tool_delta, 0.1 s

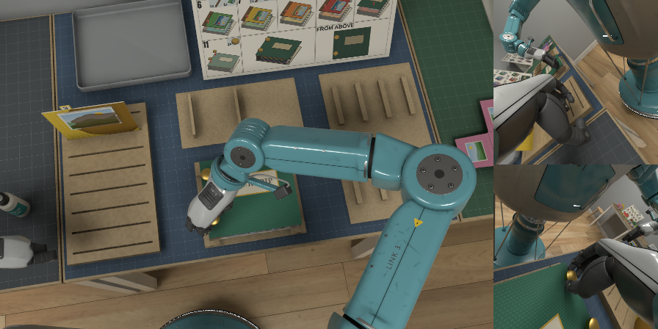R -64 920 179, 0 100 1, -76 1 -65, 15, tips 14 31 123, 24 62 125, 5 60 124. L -386 886 93, 0 100 0, -99 0 -15, 23, tips 16 -20 106, 17 -73 107, 6 -44 74. Base. Camera 979, 0 95 30, 100 0 0

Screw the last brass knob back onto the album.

R501500500500500545485t505522491i498488496m500491496 L500500500500500500501t500500500i500500500m500500500
